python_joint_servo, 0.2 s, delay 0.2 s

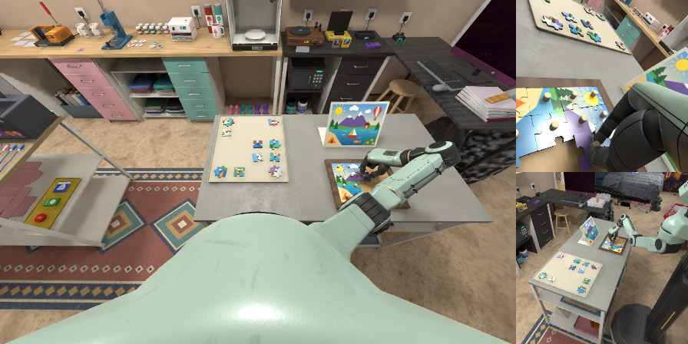R joints 58 52 50 37 -105 -89, 520 -503 54, -1 0 -100, 76 65 -1, 0, tips 20 40 149, 22 66 150, 8 53 79, -14 51 70. Torso joints 555. Base. Head 0 57. Camera 99 -18 723, 54 1 -84, 0 -100 -1
arm.servo_j([1.017, 0.915, 0.878, 0.649, -1.832, -1.561])
arm.gripper.move(0.000)
arm.move_thumb(0.020, 0.040, 0.149)
arm.move_index(0.022, 0.066, 0.150)
arm.move_middle(0.008, 0.053, 0.079)
arm.move_ring(-0.014, 0.051, 0.070)
torso.move(0.555)
base.move(0.000, 0.000, 0.000)
head.move(0.000, 1.000)

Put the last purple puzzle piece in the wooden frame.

arm.servo_j([1.009, 0.978, 0.740, 0.636, -1.824, -1.652])
arm.move_thumb(0.020, 0.046, 0.148)
arm.move_index(0.023, 0.060, 0.148)
